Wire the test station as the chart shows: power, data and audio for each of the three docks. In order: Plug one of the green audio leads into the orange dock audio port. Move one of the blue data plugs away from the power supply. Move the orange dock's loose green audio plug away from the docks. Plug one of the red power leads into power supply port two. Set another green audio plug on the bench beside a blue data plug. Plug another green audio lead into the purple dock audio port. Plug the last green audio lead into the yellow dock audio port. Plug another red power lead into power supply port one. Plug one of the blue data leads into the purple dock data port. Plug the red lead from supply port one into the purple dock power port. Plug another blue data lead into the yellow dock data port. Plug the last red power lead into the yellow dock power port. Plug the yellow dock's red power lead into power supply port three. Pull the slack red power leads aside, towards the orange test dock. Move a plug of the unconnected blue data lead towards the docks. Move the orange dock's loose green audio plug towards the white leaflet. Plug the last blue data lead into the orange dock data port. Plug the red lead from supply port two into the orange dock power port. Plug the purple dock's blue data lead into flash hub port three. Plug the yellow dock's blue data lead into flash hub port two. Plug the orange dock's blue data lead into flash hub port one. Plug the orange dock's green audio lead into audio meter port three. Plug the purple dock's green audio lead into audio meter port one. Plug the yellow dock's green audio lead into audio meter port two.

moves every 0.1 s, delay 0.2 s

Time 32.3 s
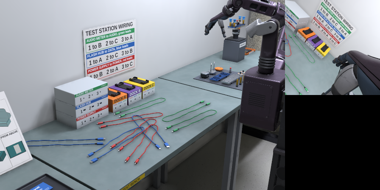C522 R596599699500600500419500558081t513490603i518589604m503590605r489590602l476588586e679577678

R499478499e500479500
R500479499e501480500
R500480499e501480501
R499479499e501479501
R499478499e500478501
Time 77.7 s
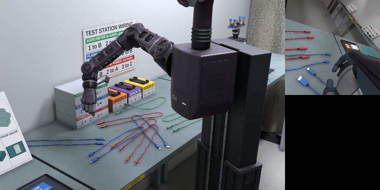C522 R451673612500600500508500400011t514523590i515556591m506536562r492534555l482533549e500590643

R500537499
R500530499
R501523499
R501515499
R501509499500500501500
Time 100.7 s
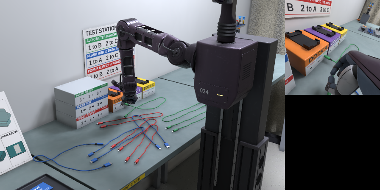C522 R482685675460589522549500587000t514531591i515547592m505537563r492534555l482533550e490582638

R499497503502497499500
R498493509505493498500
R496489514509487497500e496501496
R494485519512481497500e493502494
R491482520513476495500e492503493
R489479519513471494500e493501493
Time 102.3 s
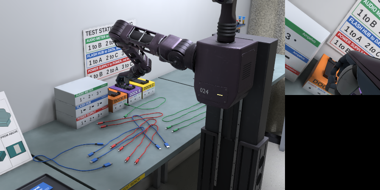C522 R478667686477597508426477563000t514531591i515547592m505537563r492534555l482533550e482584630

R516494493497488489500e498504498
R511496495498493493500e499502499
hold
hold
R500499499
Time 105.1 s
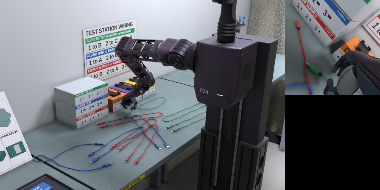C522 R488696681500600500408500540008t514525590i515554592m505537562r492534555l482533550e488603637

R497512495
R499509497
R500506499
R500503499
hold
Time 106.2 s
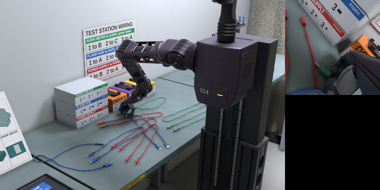C522 R485703679500600500408500540004t514528590i515552591m505537562r492534555l482533550e489607637

Rt500502500i500496501
Rt500503500i500496501
Rt500503500i500496500
Rt500499500i501495500
Rt500501499i500497499l500500499
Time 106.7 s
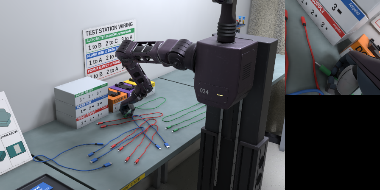C522 R485703679500600500408500540000t514531591i515548592m505537562r492534555l482533550e489607637

Rt501505497i501495497m500500498r500500498l500500498
Ri501495497m500500497
Rr500500497l501500498
Rm500500497l501500498
Rr500500498
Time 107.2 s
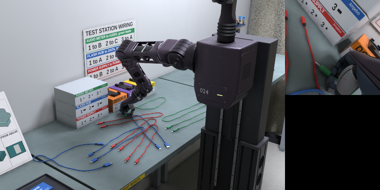C522 R485703679500600500408500540000t515531590i516546591m505537560r492534554l482533549e489607637

Rm500500497r500500498l500500498
Rr500500498l500500498
Rt501506498m500500498r500500498
R500498498t501509496i501492496m500500498r500500498l500500498
R500495498t501510495i502491495m500500498r500501498
R500489499l500501499
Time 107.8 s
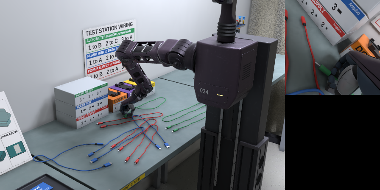C522 R485703679500600500408500540000t515532590i516546591m505537555r492533550l482533545e489607637

R500482499i502491495m500501498r500501499l500501499
R500474499r500501499
R500470499l500501499
R500473499
R501481498
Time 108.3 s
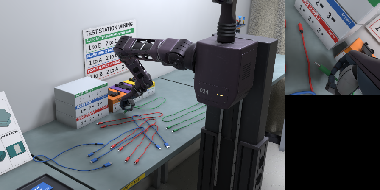C522 R485695679500600500408500540000t515532590i516545591m505538553r492535548l482534543e487602636

R501489498t501506497i501495497r499501499
R500495499t501504498i501496498
hold
Rm500500501
Rt500505498
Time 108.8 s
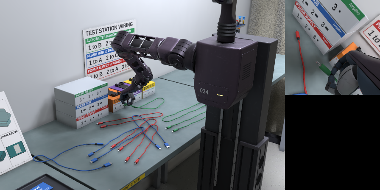C522 R485688679500600500408500540000t515532590i516546591m505538552r491536547l482535543e484596634

B501500500
B507502500
B515504500
B524507500
B532509500
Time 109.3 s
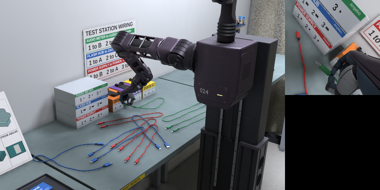C522 R485689678500600499408500540000t515532590i516546592m505538553r491536547l482535543e484596633

B540511500
B547513500
B552515500
B558516500
B563517500
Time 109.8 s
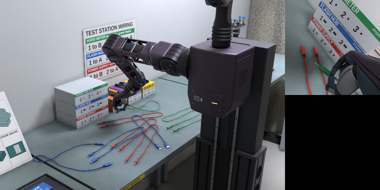C522 R476688657500600500408500540000t515532590i516546592m505538553r491536547l482535543e476596615

B565518500
B565519500
B566519500
B566519500
B564518500
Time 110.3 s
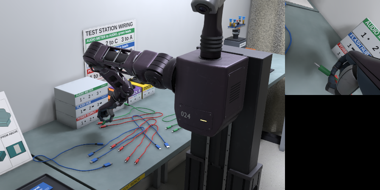C522 R461688624500600500408500540000t515532590i516546592m505538553r491536547l482535543e462596583

B561517500
B556515500
R501500500500501500500 B551514500
R501500500 B545512499
R501500500500500500500 B537510500
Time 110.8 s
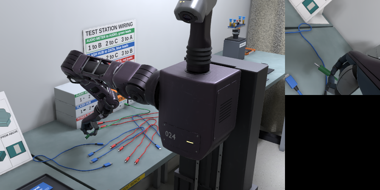C522 R447688592500600500408500540000t515532590i516546592m505538553r491536547l482535543e448596551

B530509500
B521506500
B513504500
hold
hold
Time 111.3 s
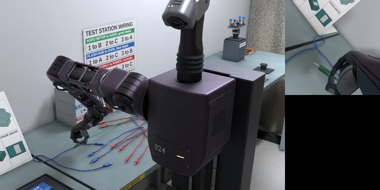C522 R440688576500600500408500540000t514532590i516546592m505538553r491536547l482535543e440596533

hold
hold
hold
hold
R500499499500502500500
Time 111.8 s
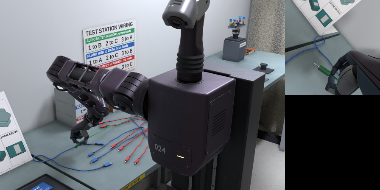C522 R440689576500600500408500540000t514532590i516546592m505538553r491536547l482535543e440596532

R500499499500504500500
R499499499500507500500
R498499499500511500500
R498499500501515500500
R498498500501517500500
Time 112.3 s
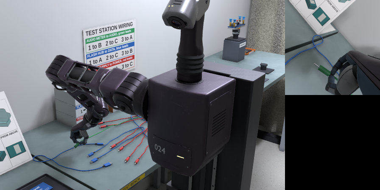C522 R440688577500600499412500547000t514532590i516546592m505538553r491536547l482535543e439595531

R498498500500518500500
R498498501500519500500
R498499501500520500500
R497498501501520500500
R498498501501519500500
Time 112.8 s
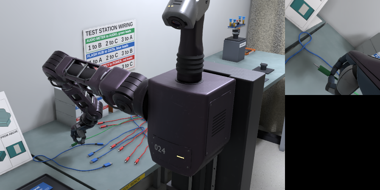C522 R439688577500600500431500572000t514532590i516546592m505538553r491536547l482535543e438591529

R498500500500518500500
R498504500500516500500
R498509499500514500500
R499514500500510500500
R500519500500506500500
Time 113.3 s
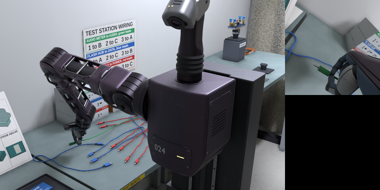C522 R438689578500600500457500590000t514532590i516546592m505538553r491536547l482535543e436588527

R500521499
R500521499501501500500
R500517499
R501513499
R501508499500500500500
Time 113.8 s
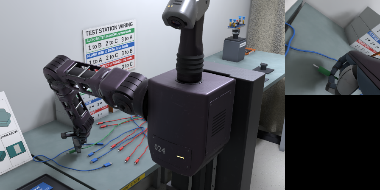C522 R437699579500600500465500594000t514532590i516546592m505538553r491536547l482535543e438595529

R500504499
hold
R500500498
hold
hold
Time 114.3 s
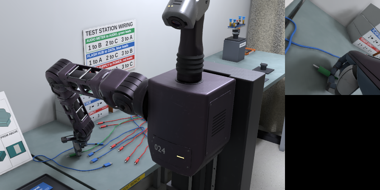C522 R437702579500600500464500593000t514532590i516546592m505538553r491536547l482535543e439599531

hold
Rt501503498i500497498m500500501r500500501l500500501
Rt500499499i499502499m500499504
Rt500493501i499507500m500498506r500499504l500499504
Rt500492501i499509500m500499504r500499505l501498506
Rt500493500
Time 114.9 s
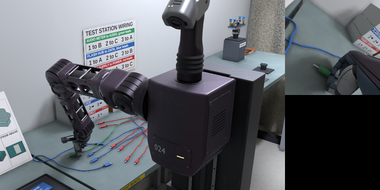C522 R437703578500600500465500593000t514531590i516546591m505537555r491536548l482535543e439599531

Rm500500502
Rm500500504r500500502
Rl500500501
hold
Rr500500501
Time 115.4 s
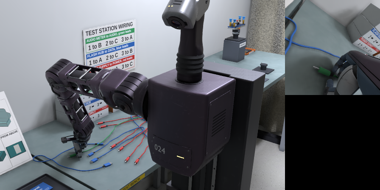C522 R437703578500600500465500593010t514523590i515555591m505536561r491535554l482533549e439599531

hold
Rr500499501
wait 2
R500495499
R500490499
R501481499
R501474499
R500469499
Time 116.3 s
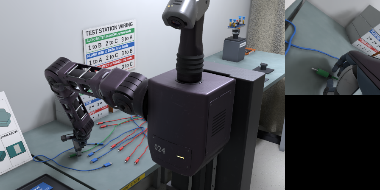C522 R437700578500600500465500594010t514523590i515556591m505536562r491534555l482533550e438597530

R500469499
R501475499
R501483499
R500492499
hold
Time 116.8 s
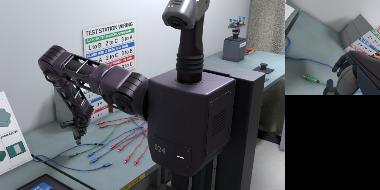C522 R438686579500600500465500593010t514523590i515556591m505536562r491534555l482533550e436586526

R500499499
hold
hold
B498499500
B491497500
B482494500
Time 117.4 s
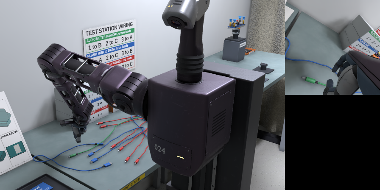C522 R437685579500600500465500593010t514523590i515556591m505536562r491534555l482533550e435585525

B473491500
B465488500
B457485500
B450483500
B444481500
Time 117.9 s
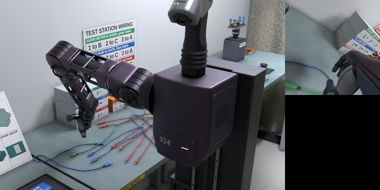C522 R442685592500600500465500593010t514523590i515556591m505536562r491534555l482533550e440585536

B440479500
B438478499
B437479499
B437479500
B440479500
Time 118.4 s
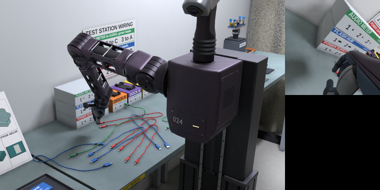C522 R454685624500600500465500594010t514523590i515556591m505536562r491534555l482533550e451585567

B443480500
B447482500
B453484500
B460486500
B468489500
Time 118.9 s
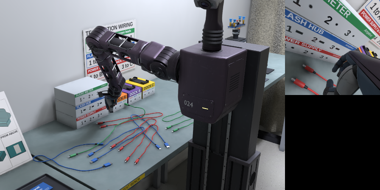C522 R466685655500600500465500594010t514523590i515556591m505536562r491534555l482533550e463585598

B477492500
B487495500
hold
hold
hold
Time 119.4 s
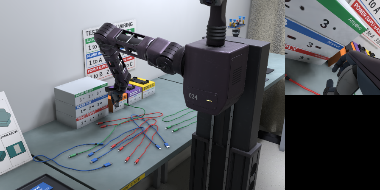C522 R471685668500600500465500594010t514523590i515556591m505536562r491534555l482533550e468585614

hold
hold
hold
hold
hold
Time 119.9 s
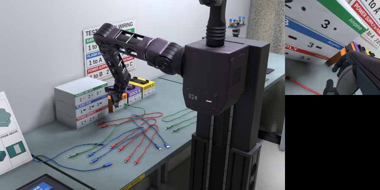C522 R471685667500600500465500594010t514523590i515556591m505536562r491534555l482533550e468585614

R500499496500500502500t500501500
R499499492499499504500t500500501
R498499486497499507500t500503499i500497499m500500499l500500499
R497499481496498510500t501500500i499500500m500501500l501500500
R497500476494498514500t500503499i500497499
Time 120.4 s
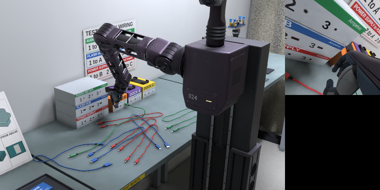C522 R470685665496600499464499593010t514523591i515556591m505536562r491534555l482533550e469585614

R496501472493498516500t501506498i501494498m500500498r500500498l500500498
R496502471493498516500t501510496i502490496m500500497l500500498
R496504472493497516500t500498501i500502501m500500501r500500501l500500501
R496509476494497514500m500500502
R497514481495498511500
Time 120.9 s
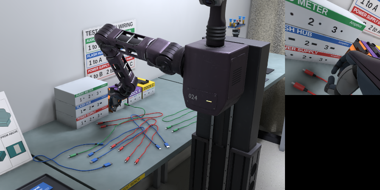C522 R467685653472595488461500592000t515531588i516548589m505537560r491534554l482533548e469586615

R498517487497499507500
R499518492498500504500
R500514496
R501510498
R501505499
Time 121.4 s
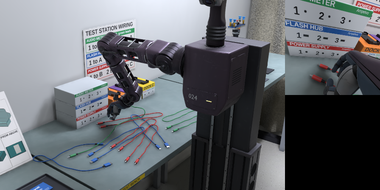C522 R465693645459589481459500591008t515525590i515554591m505536562r491534556l482533550e471595619

hold
hold
hold
R497502499500499500500
R494506499
R492511499500498500500
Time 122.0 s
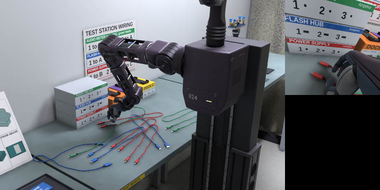C522 R465695645459589481459500591008t515525590i515554591m505536562r491534556l482533550e472597619

R491513499
R493514498
R496513498
R498509499501499500500
R500505499
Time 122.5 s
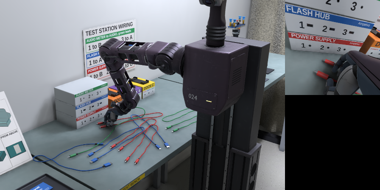C522 R462701645459589480457500590008t515525590i515554591m505536562r491534556l482533550e473601620

R501502499
hold
hold
Rt499505500i500495500
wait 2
Rt500502500i501495500
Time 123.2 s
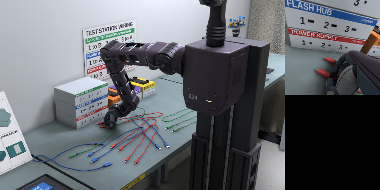C522 R461703645459589480456500590007t515525590i515554591m505536562r491534556l482533550e474604620

Ri501495500
R500500499t500496500
Ri500495500
Rt499500500i500499500
Rt500504499i500498498m500500499r500500498l500500498
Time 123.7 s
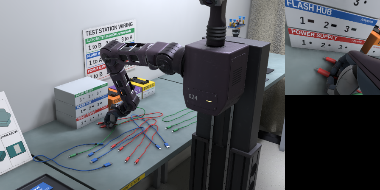C522 R461703645459589480456500590000t515528590i516546592m505536562r491534556l482533550e474604620

Rt500507498i501497497m500500497
R500501499i501496498r500500497l501500498
Rt500503499i500498499m500500497l501500498
R500500499i500498500m500500497r500500498
Rt500503499r500500498l500500498
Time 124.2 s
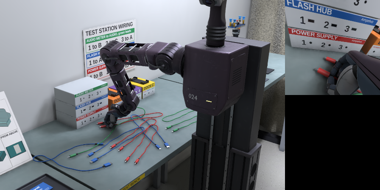C522 R461703645459589480456500590000t515529589i516544590m505537560r491534554l482533549e474604621

Rt500504499i500497499m500500498r500500498l500500498
Rt500506499i501495498m500500498r500500498
R500498499t501509497i502492496r500501498l500501498
R500495499t501510496i502491495m500500498r500501498
R500488499i502492496r500501498
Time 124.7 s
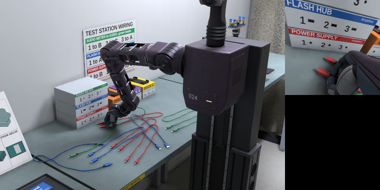C522 R461703645459589480456500590000t515530590i516544591m505537556r492533551l482533546e474604620

R500481499t501506497i501495497m500501498r500501498l500501499
R500474499t501505498l500501499
R500470499r500501499
R500474499
R500482499
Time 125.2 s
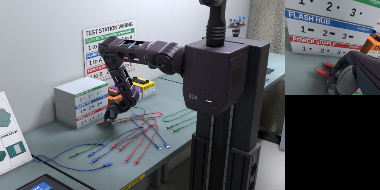C522 R461696645459589480456500590000t515530590i516544592m505537553r492535548l482535544e472598619

R500491499
hold
hold
hold
hold
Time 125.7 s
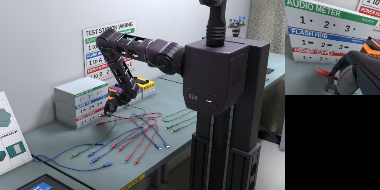C522 R461688645459589480456500590000t515530591i516544592m505538553r492535548l482535543e470591617

hold
R501499498500502500500
R501499498500505500500
R501499498499508499500
R502499497499511499500
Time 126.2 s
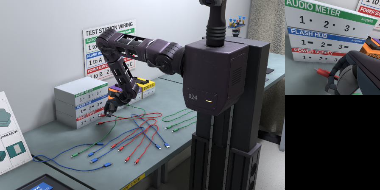C522 R461688645459589481458500591000t515530591i516544592m505538553r492535548l482535543e470591617

R502498497499515499500
R501497497499518499500
R502497496499519498500
R502498496499519498500
R502498496498519499500
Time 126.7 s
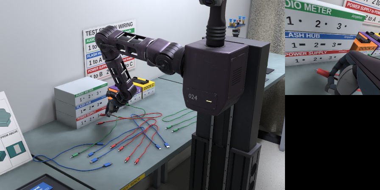C522 R462688645457590490481502598000t515530591i516544592m505538553r492535548l482535543e470588616

R502498497498520499500
R502497497498520499500
R502498496499519499500
R501498496499519499500
R501498497498519499500
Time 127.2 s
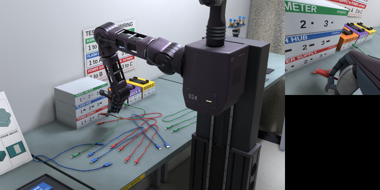C522 R463687644457590502516506599000t515530591i516544592m505538553r492535548l482535543e469583614

R502497497498519499500
R502497497498519499500
R501499497498519500500
R500501498498517500500
R498505501499514500500
